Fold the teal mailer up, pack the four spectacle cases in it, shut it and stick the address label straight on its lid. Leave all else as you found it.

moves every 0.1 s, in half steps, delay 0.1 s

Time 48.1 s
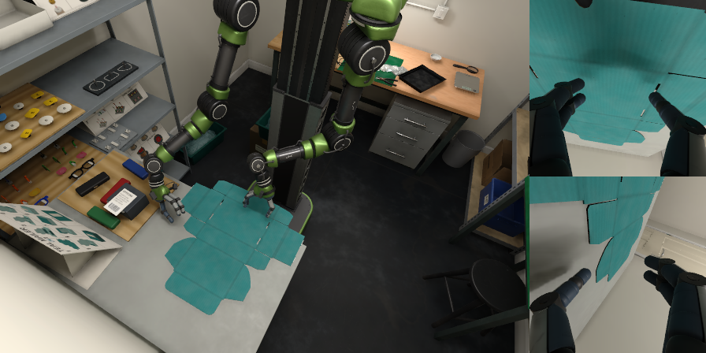C553 R424775404564535431552415505070t500455645i512543646m488542646e455696490 L508781426481595476588506454087t500552646i512447647m488447647e585704464

R513524483t500505500i500496500m500496500 L460556559t500504499i500499499m500499499
R519520485t500502500i500499500m500499500 L476552534
R525516486 L487540517i500498500m500498500
R536508476 L497526508
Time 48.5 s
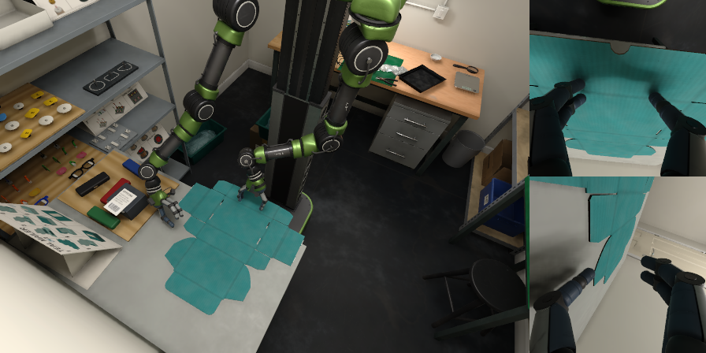C553 R425778402566531432549413508064t500459645i512540646m488540646e449691485 L503788434484596477588503454091t500556645i512447646m488447646e577704463

R551504463
R561500454
R566498450 Lt500498500
R568498451 Lt500498501
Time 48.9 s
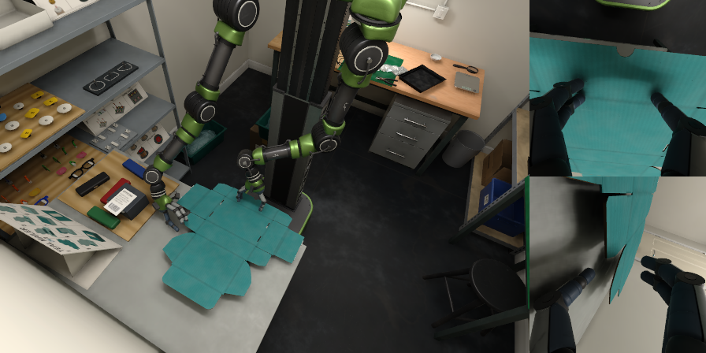C553 R432779396566531432549413508064t500459645i512540646m488540646e453692483 L503791434484596477588504453093t500556645i512446646m488446646e576704463

R567498453 L502498498
R563496456 L502490494t500498501
R555494462 L505476486498500502500
R538492473 L507452464496502504500
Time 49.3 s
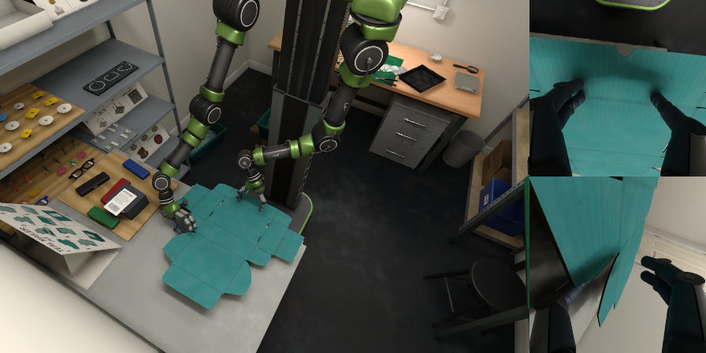C553 R443779388566531432549413507064t500459645i512540646m488540646e458693481 L503789433484596477588504454092t500555646i512446646m488446646e577704463

R523490486 L508434438492502505500t500499500
L504440408491500507500t500500499
L498458384489500507500
Rt500501500 L491478369489500507500t500501500
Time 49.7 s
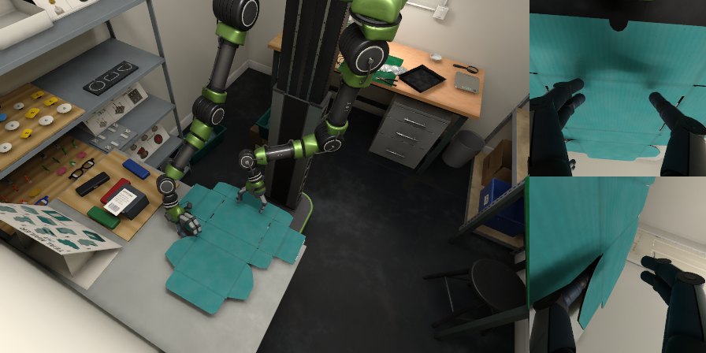C553 R445778386566531432549413507064t500458645i512540646m488540646e459694481 L504781424481595474588505453091t500554645i512446646m488446646e580704463

L487492369489500507500t500498500i500503500m500503500
L489514393489500509500t500495500
L492534421489500511500t500497500i500503500m500503500
L492554449491502513500
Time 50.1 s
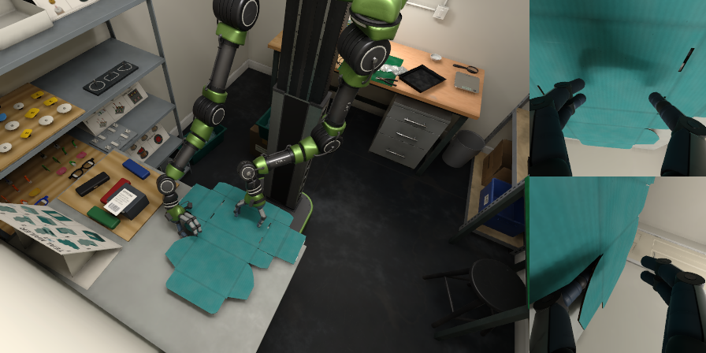C553 R445778386566531432549413507064t500459645i512540646m488540646e459694481 L501781404477593470588507453086t500552645i512448646m488448646e575704460

R502496502 L492560467491502515500t500491500i500508500m500508500
L495548482t500497500i500504500m500504500
Rt500502500 Lt500494500i500505500m500505500
L498526498t500500501i500500501m500500501
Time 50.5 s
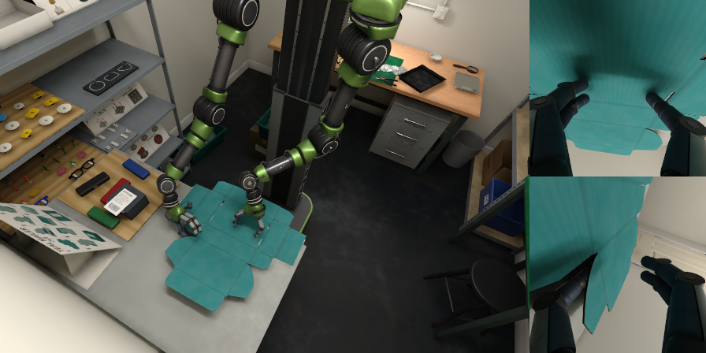C553 R446777386566531432549413508067t500456646i512540646m488540646e459694481 L500787399472589465587508452078t500548644i512453646m488453646e573704459

Rt500505500 Li500500501m500499500
Lt500500502i500499500m500499500
Rt500505500
R504496498500500498500t500499500i500505500m500506500 L500524498505502508500
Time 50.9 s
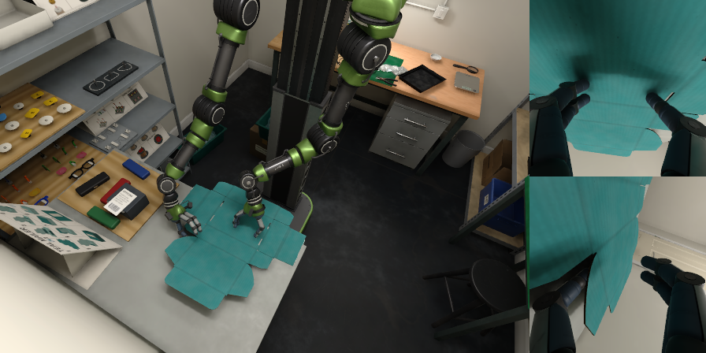C553 R446777386566531432549413508066t500457646i512540646m488540646e459693480 L500787399473589464588507452079t500549644i512453647m488453647e573704459

R512474497505492488500t500495500i500508500m500508500 Lt500499503
R522448498508486474500t500498500i500504500m500504500 L500524496
R524424502511480465500t500492500i500510500m500510500 L500524496t500498503
R521410510511478461500t500497500i500506500m500505500 L500524496503504510500
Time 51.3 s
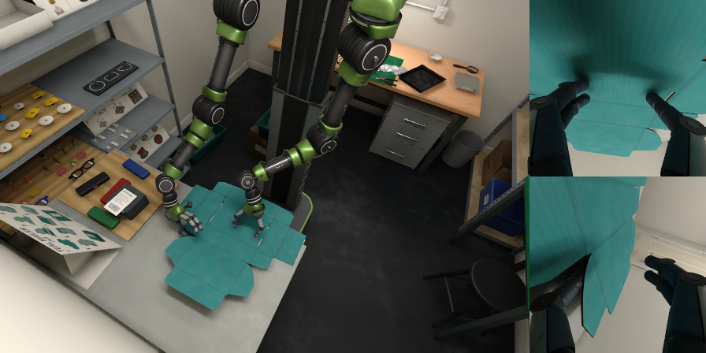C553 R447773386571528435542410508080t500449645i512546646m488546647e458693480 L500787399474589463588506453079t500550645i512453647m488453647e572704459

R513400521511476459500t500490500i500513500m500513500 L500526498501504514500t500497502
R506398532511478457500t500497501i500506500m500506500 L502526498497504516500
R497402546509480455500t500491500i500512500m500512500 L502526500493506520500
R492412556509482455500t500498501i500506500m500506500 L504528500488506521500t500495501
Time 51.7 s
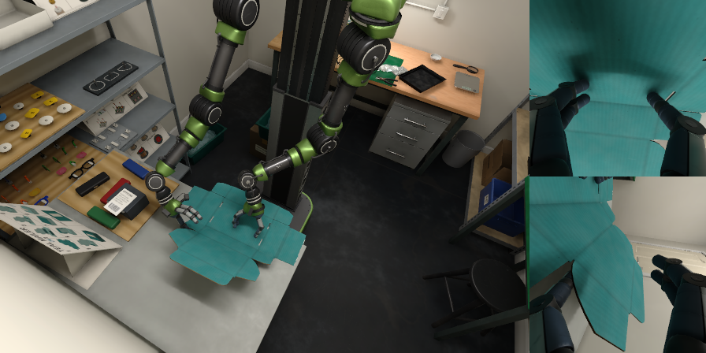C553 R449758390582514445521402506106t500434644i512557647m488557647e455692480 L500787399472587460588506453080t500551646i512453646m488453647e574704460

R495428568509482461500t500492501i500512500m500512500 L504530500484508527500
R507446577508484469500t500497502i500506500m500506500 L502530500480508529500t500495501
R524470584505488482500t500495501i500508500m500508500 L502530500478508533500t500495501
R540494585504490494500t500505501i500496500m500496500 L500532498476510532500
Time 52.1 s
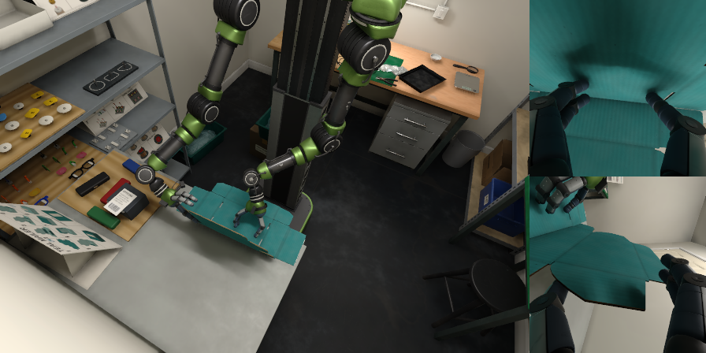C553 R449747401588499453500400503126t500424645i512568647m488568647e455694485 L500787399465579450587507451079t500549645i512452646m488453647e578704462

R553526574504494506500t500508501i500496500m500496500 L500532498480510533500i500501500
R558556558503496516500t500513501i500492500m500492500 L498532498484512529500t500495502
R555582540502498522500t500512500i500489499m500490499 L498532496488510525500
R550594524502500524500t500511499i500490499m500490499 L496532494492510524500
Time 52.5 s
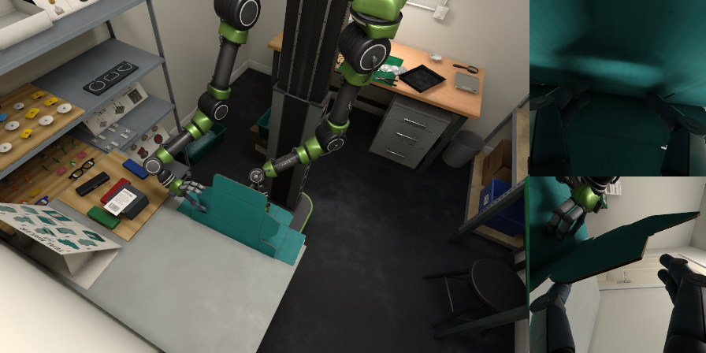C553 R457750413589503455504400502111t500434646i512563647m488563647e465700495 L501787400455566440584509447079t500549645i512452646m488453647e582704463

R533574510501500518500t500508499i500496499m500496499
R518546501t500503499i500498500m500497500 L495530492503508514500
Rt500501500i500497500m500497500
Rt500499500i500498500m500498500
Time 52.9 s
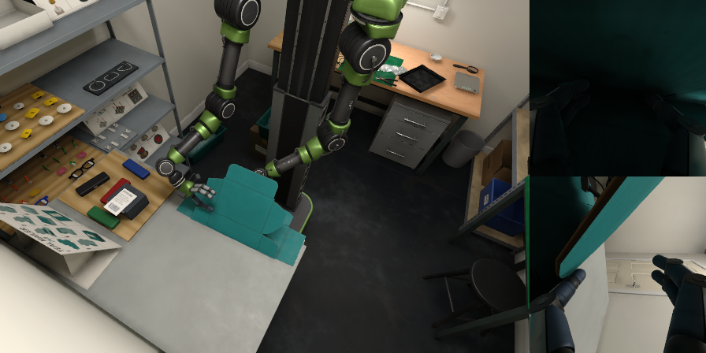C553 R462761415589511455514401502092t500446646i512555646m488555646e468701497 L501787400451559436583509445078t500548645i512453646m488453647e582704463

hold
hold
R470478476503498492500t500494499i500503500m500503500 L494528494518504505500i500500501
R441452456503498484500t500493499 L495526492524502500500
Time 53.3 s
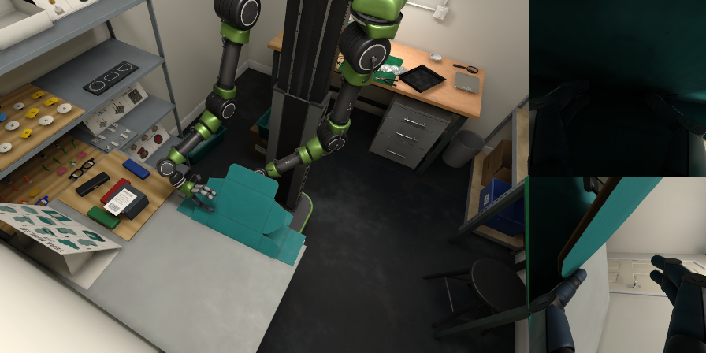C553 R462761415589511456513401501091t500446646i512554646m488554646e467701496 L501787400451559436583509445078t500548646i512453646m488453647e582704463

R414430436504498478500t500484499i500511500m500511500 L493526491530502496500
R411426430502498478500t500492500i500503500m500503500 L495524492533500492500
R431446421497504492500t500487499i500509500m500509500 L494524494537502489500
R458472415489510507500i500505500m500505500 L496524496541502487500
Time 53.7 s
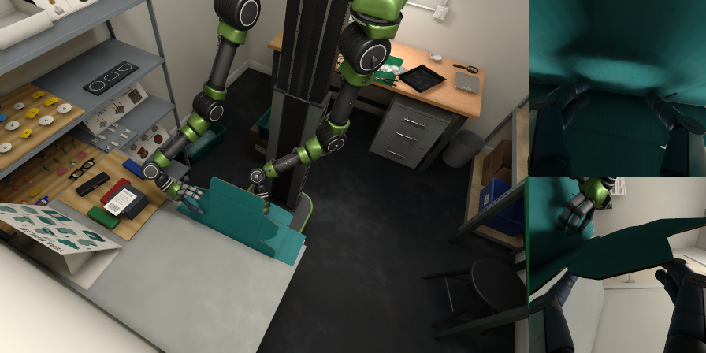C553 R448750404590502455503400502116t500430645i512563647m488563647e454693484 L500787399459572444585508447078t500549646i512453647m488453647e581704463

R486506419488516523500t500491499i500510500m500510500 L500524500541504487500
R499532430488520533500t500502501i500503500m500503500 L502524502537506489500
R502556444491522539500t500505501 L506524506533508492500
R495568460493522544500t500507501i500495500m500495500 L507524509526508496500t500494501
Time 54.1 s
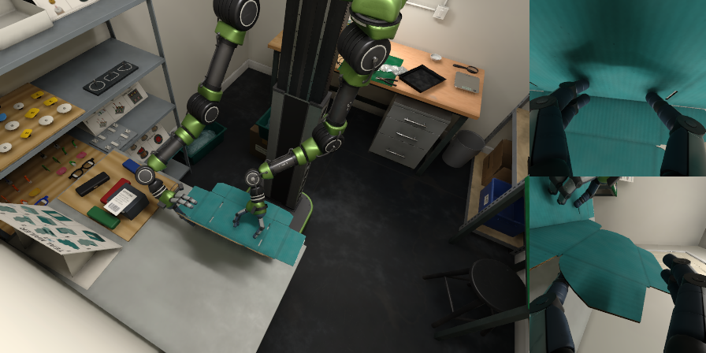C553 R447753393585512448518402506123t500428645i512568647m488568647e455693481 L500787399465582455585507447079t500549646i512453647m488453647e578704461

R475570480495522540500t500506500 L509526511i500500499
R452562503498520534500t500507502i500495501m500495501 L509526513516506503500
R424544531498514524500t500502500i500499500m500499500 L511526513t500493501
R400524553499510516500
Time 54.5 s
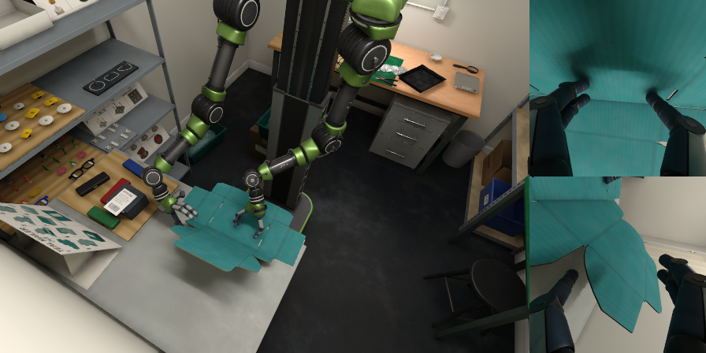C553 R441764392575526439536407505111t500436646i512563647m488563647e457694484 L500787399466585460583507444079t500549646i512453646m488453647e578704461

R385508568501506510500
R385502572501504508500 L509526513510500507500
R416500556
Lt500492501
